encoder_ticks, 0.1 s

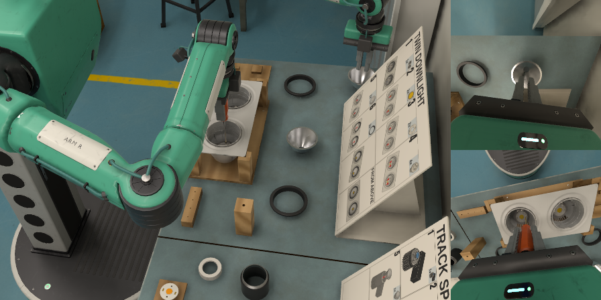R joints 83 24 -79 111 -92 100 87, 489 -29 945, -1 1 -100, 1 100 1, 25. L joints 84 20 -79 42 -100 91 -79, 806 251 881, 0 0 -100, 98 -17 0, 9. Torso joints 569. Base. Camera 738 -957 1868, -18 65 -74, 98 19 -6
2998,2318,1154,3310,997,3185,3036,25,2998,2275,1146,2527,907,3085,1155,9,569,0,0,2048

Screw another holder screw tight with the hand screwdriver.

2992,2317,1154,3311,991,3184,3189,0,2999,2275,1146,2526,907,3085,1154,10,568,0,0,2048
